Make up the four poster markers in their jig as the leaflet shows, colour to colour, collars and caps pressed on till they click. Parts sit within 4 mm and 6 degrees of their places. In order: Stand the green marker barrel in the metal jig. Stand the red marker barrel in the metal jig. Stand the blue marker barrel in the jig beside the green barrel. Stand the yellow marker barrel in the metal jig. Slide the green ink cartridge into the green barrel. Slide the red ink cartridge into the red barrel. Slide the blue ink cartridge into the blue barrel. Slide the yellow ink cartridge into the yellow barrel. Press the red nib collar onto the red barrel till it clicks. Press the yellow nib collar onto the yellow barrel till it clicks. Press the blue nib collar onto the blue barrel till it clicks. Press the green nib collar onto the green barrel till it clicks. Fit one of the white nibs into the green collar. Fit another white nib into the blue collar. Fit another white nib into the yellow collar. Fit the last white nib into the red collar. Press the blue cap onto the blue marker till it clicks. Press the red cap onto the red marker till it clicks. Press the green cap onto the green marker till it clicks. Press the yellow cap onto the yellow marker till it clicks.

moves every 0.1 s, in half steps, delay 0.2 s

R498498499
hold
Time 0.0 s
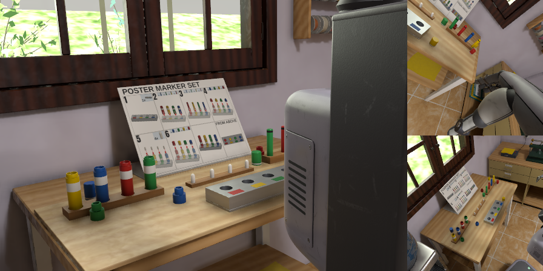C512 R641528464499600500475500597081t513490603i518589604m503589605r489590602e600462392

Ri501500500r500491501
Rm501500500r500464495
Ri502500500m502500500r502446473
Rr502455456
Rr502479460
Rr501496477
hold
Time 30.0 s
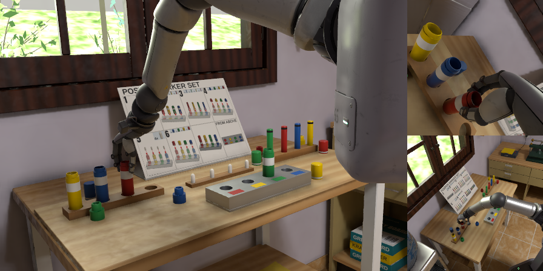C512 R451566478499600500424499565022t513521604i520556605m506556605r492534552e500469422

R501460498
R504446497t502520494r500500498
R506434497
R522432493500502500500
R544436489500506500500r500501499
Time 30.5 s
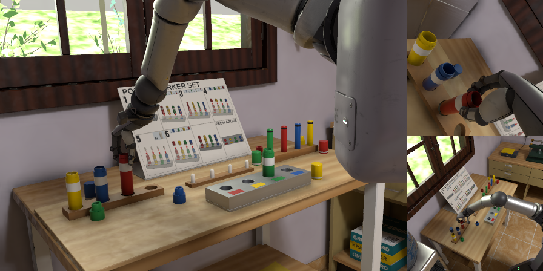C512 R451560478499600500424499565022t513521604i520556605m506556605r492534549e500465420

R570452487500510500500e548432498
R590470484500510500500e548440498
R600488482498510499500e528456485
R602498481498510499500r500501499
R601500479500512500500
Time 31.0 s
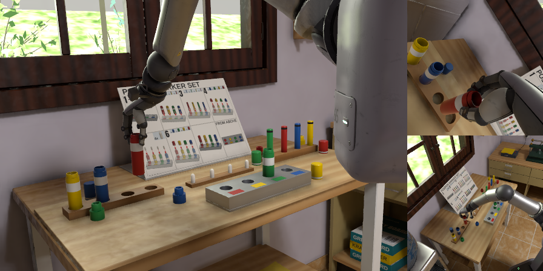C512 R461548477499600500427499569022t513521604i520556605m506556605r492535548e507452417

R601500479500512500500
R603500480500512500500
R604500478500510500500
R601500480500510500500
R595498482501510498500e508492497
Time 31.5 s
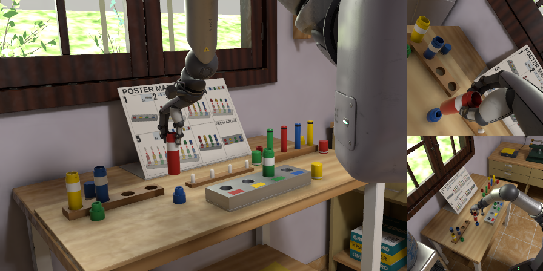C512 R483548473499600500433499574022t513521604i520556605m506556605r492536547e507448410

R589498486501510498500
R581500488500510500500
R571506490
R557514491498504499500
R539524491
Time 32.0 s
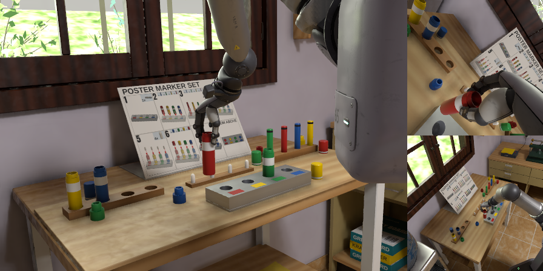C512 R503548470499600500439499579022t513521604i520556605m506556605r492536547e508446409

R522528493
R509528496
R504524497
R501516498
hold
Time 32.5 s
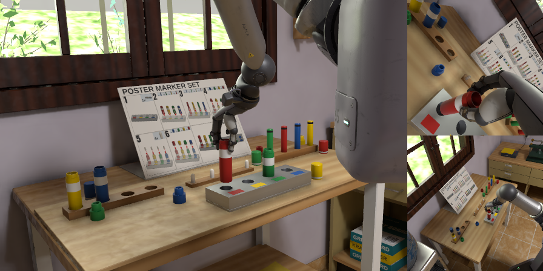C512 R511553469499600500440500580022t513521604i520556605m506556605r492536547e507450413

hold
hold
hold
R498502499
R496504500501500498500
R496508500
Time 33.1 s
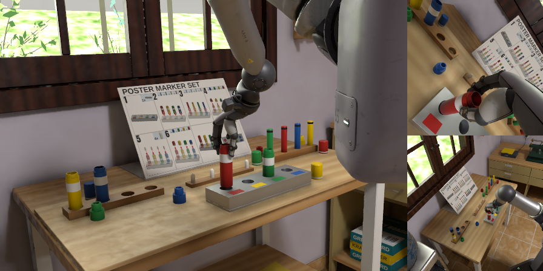C512 R511555469499600500440500580022t513521604i520556605m506556605r492536547e506452415

R497510501
R501512498
R501512498e499510511
R501512498e499510511
R501512498t503520494e499510511
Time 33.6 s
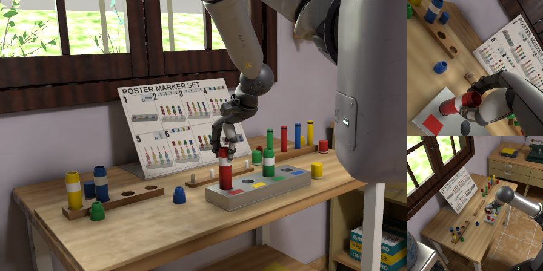C512 R511558470500600500440500580022t513521604i520556605m506556605r492536547e505454415

R501514498e497512510
R498512499
R498512499
R499510497
R501512498
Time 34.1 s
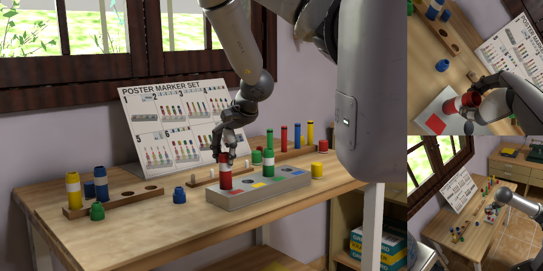C512 R511561470500600500440500580022t514521604i520556605m506556605r492536547e504456417

R501512498
R499512497
R499512497
R500514496
R499512497
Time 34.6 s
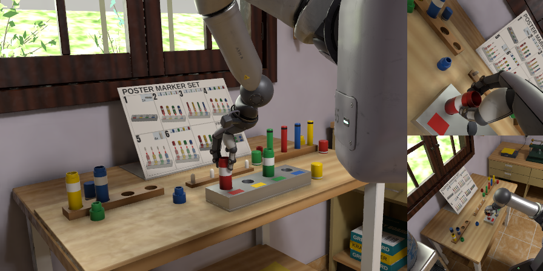C512 R511564470500600500440500580022t514521604i520556605m506556605r492536547e503459418

R501498498
hold
hold
hold
hold
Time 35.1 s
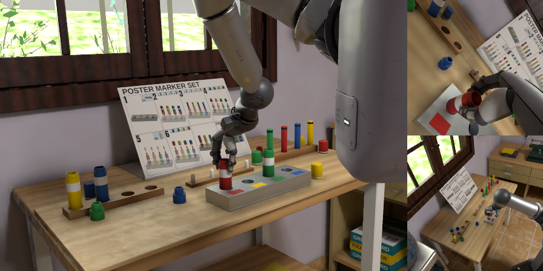C512 R511564470500600500440500580022t514521604i520556605m506556605r492536547e503460419

hold
Rt501519494i498492498m499492497
Rt500508498i499496499m500496499
Rt500499500i500501500m500501500
Rt500498500i501502500m500502500
Rt500497500i500503500m500503500
Rt500497500i500504500m500504500
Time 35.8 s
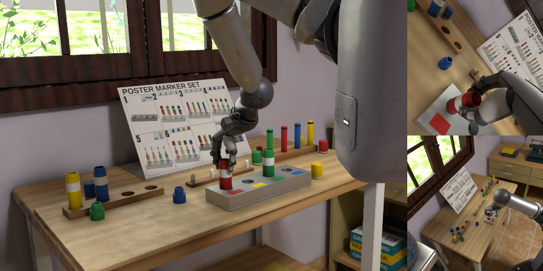C512 R511564470500600500440500580024t514520604i520557605m505557605r492536547e503460419

Rt500491500i500509500m500509500r500499503
R499498497t499491500i500510500m500510500r500498505
Rr500498506
Rr500499505
Rr500500504
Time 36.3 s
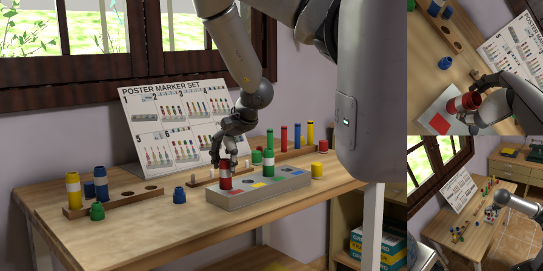C512 R511564470500600500440500580041t513512605i521566605m505566605r492535549e502460419

hold
hold
hold
R501488498t500499500i499501500m500501500
R501474498
R502452496
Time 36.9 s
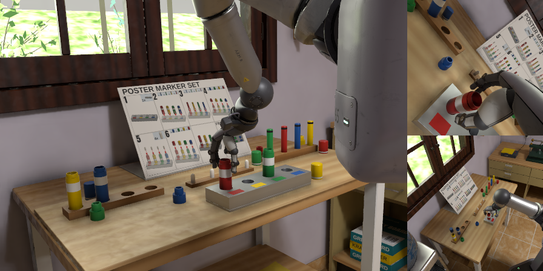C512 R511564470500600500440500580048t513509605i520569605m505569605r492534555e502460418

R500438496i500501500m500501500
R482430495500496500500
R460436495500494500500e523446460
R431454498500492500500e514462464
R412476499500490500500e502482474
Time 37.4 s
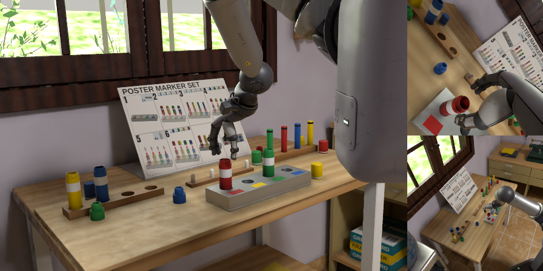C512 R510555469500600500440500580050t513508605i520570605m506570605r492534555e505452414

R399492499500488500500e491498482
R394500501500488500500e489506490
R394500499502488501500e489508494
R397498498502490501500
R398498496502490501500
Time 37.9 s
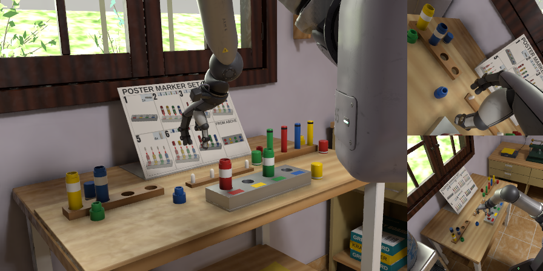C512 R492550469500600500434500575050t513508605i520571605m506571605r492534555e506448408

R397498498500488500500
R397498498500488500500
R399496499499488502500e520508544
R409496497499490502500e528510555
R420494501501492503500e521514551
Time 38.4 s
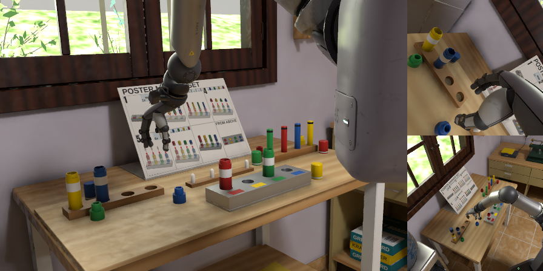C512 R469550469500600500428500569050t513508605i520571605m506571605r492534555e505449410

R426494504503494504500e478528504
R421494504504492502500e440546464
R411496498500490500500e423560444
R414504496500492500500e435566457
R429514497500494500500
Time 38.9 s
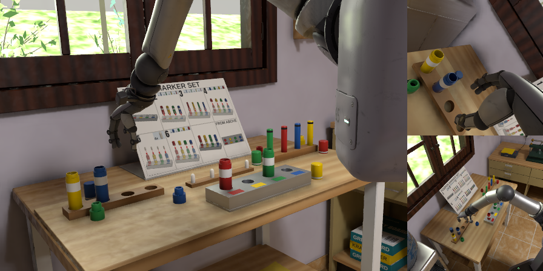C512 R453549469499600500424499565050t513508605i520571605m506571605r492534555e504454414

R454526498
R473532500
R488530498
R496524498
R503514499
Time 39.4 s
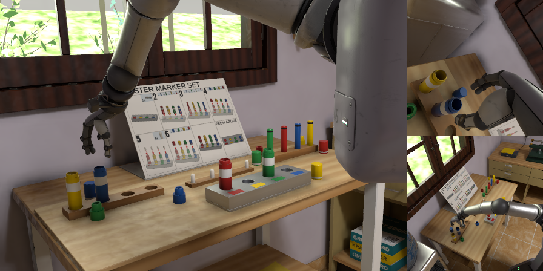C512 R437552469500600500421500561050t513508605i520571605m506571605r492534555e493467408

hold
hold
R502498496
hold
hold
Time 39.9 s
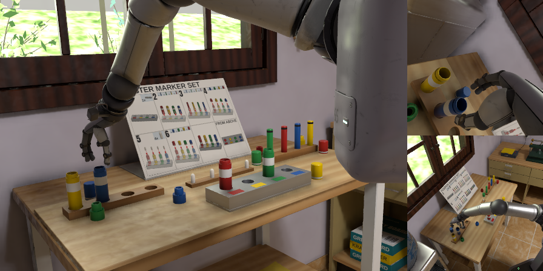C512 R437557469499600500421499561050t513508605i520571605m506571605r492534555e493469410

R502508496t500502500i500499500m500499500
R503520495t500509499i500495500m500496499r500500499
R503534495t500503500i500498500m500499500r500499500
R504540497498500499500t500510499i500494500m500495500r500500499
R504536497t500498500i500500501m500499501r500500501
R504526497
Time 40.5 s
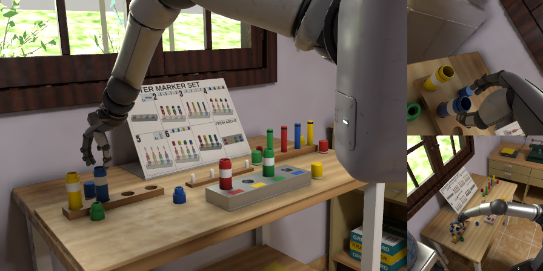C512 R437560469499600500421499561042t513513604i520568605m505568604r492534555e493470411

R505514496i500502500
Rm500501500
hold
R501498498
hold
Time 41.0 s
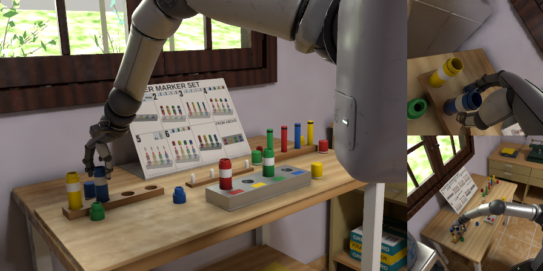C512 R437566469500600499421500561043t513512604i520567605m505567605r492534556e494473414

hold
Rt500505500i500495500m500495500
hold
Rt500505500i500495500m500495500
Rt500504500i500495500m500495500
Rt500503500i500495500m500495500
Rt500503500i500495500m500495500
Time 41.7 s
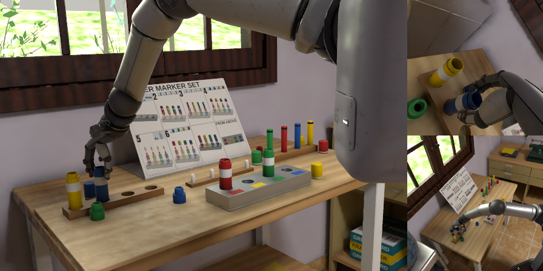C512 R437566469500600499421500561035t513516604i520563605m505563605r492534556e494473414

Rt500503500i500495500m500495500
Rt500504500i500495500m500495500
Rt500499500i500495500m500499500
Rt500504499i500498499m500498499r500500499
Rt501513497i499496498m500495497r500500498
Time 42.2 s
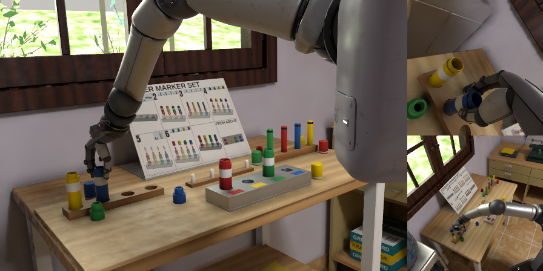C512 R437566469500600499421500561026t513519604i520557605m505557606r492534556e494473414

Rt502519495i499494498m499492497r500500497
Rt501514497i499495499m499494498
Ri499494499m500493498r500500498
Rt501513497i499493498r500500498
Rr500500498
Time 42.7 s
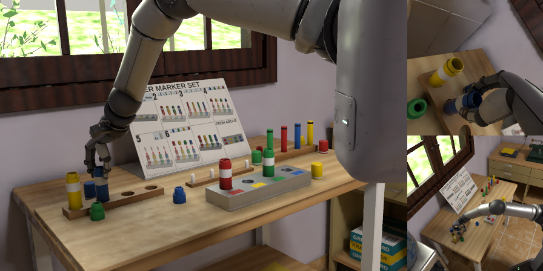C512 R437566469500600499421500561023t513521604i520556605m505556605r492534553e494473414

hold
Rt501514496m499492497r500500498
R501496498r500500498
R501486498
R501476498r500501498
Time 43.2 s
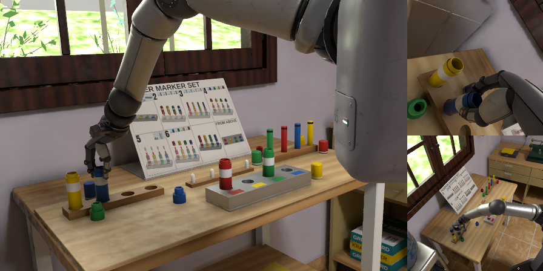C512 R437566469500600499421500561023t513520604i520555605m506556605r492534551e494473414

R502460496
R505448496
R506432497
R508420497r500501499e502460465
R516412499e509452466
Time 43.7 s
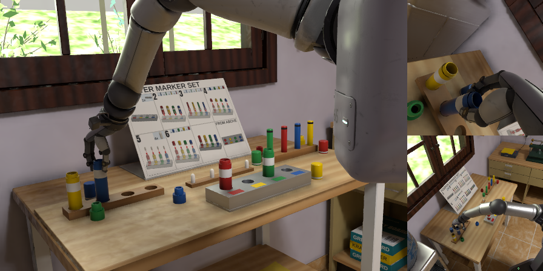C512 R437562469500600499421500561023t513520604i520555605m505556605r492535548e494470412

R528408503e518446471
R553418512500502500500e530438486
R577432520500506500500
R593452524500508500500
R602470524500508500500
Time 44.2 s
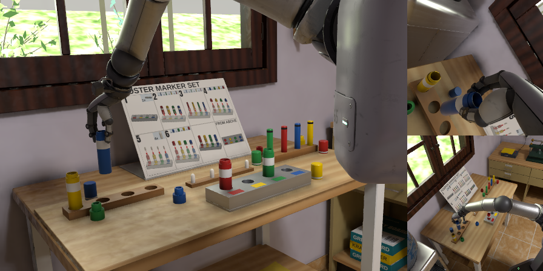C512 R442543470500600500421500561023t513520604i520555605m505556605r492536547e497459406

R606486522500508500500
R606494522500506500500e572454540
R605496523501508498500e573462541
R604496525501508498500e574468539
R604494525500508500500e577472538
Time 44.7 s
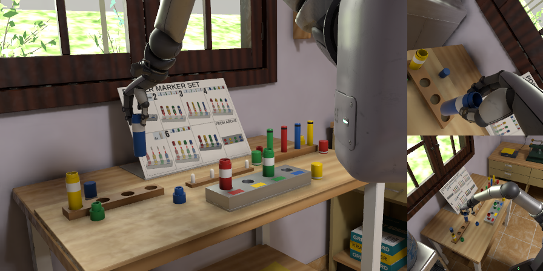C512 R463536476499600500425499566022t513520604i520555605m505556605r492536547e511445413

R604494525500508500500e577478534
R604494525498506499500e571482528
R605496523498508499500e549488514
R605496523499508497500e518492500
R602496524501508498500t500514497i499493498e487500491
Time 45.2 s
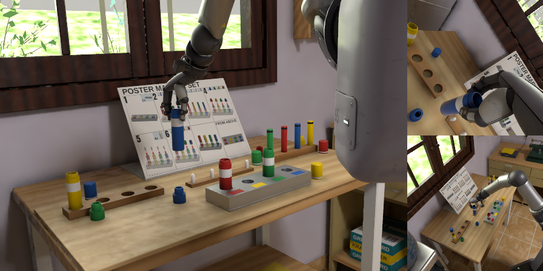C512 R485535482499600500428499570022t513521604i520555605m505556605r492536547e528439421

R602490526503508499500e472504490
R602490524500508500500e471510496
R602490524500508500500t501517495i499492498m500491497e484512505
R603494522500508500500t501519495i499491498e505510516
R604496521500508500500t501520494i499490497m500490496e509512523
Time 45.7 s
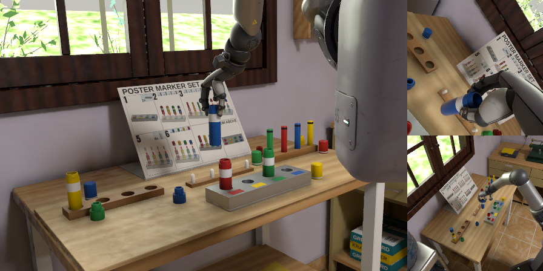C512 R508534488499600500433500574022t512520604i520555605m505556605r492536547e528439420

R607494520500508500500e508516527
R607494520501508498500m500489496e516516531
R606496522501506498500e527516534
R605498523501506498500e524522540
R603504522500508500500e518532543
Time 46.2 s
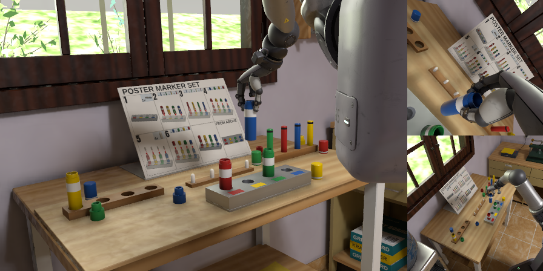C512 R531533494499600500437500578022t511521604i520554605m505556605r492536547e529441424

R588520521e522536548
R568542517t503520494e531538548
R544558512e533536544
R523564508e528536537
R508564502e519532533
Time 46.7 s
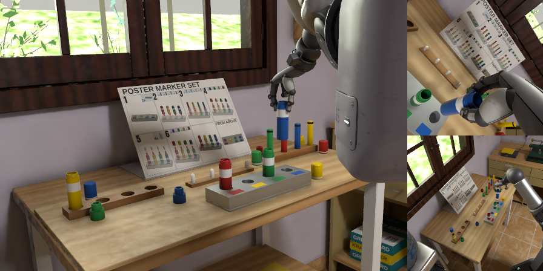C512 R550535499499600500440500580022t511521604i520554605m506556605r492536547e535447434

R498558499e506536528
R497550496e494536524
R499540497t504520494e492532519
R498528499
R500520500
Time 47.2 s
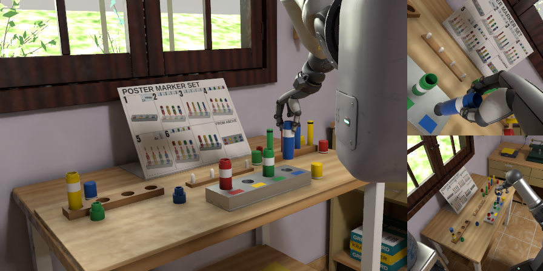C512 R554550500499600500441500580022t512521604i520554605m506556605r492536547e538455441

R500510500
hold
R499500497
hold
hold
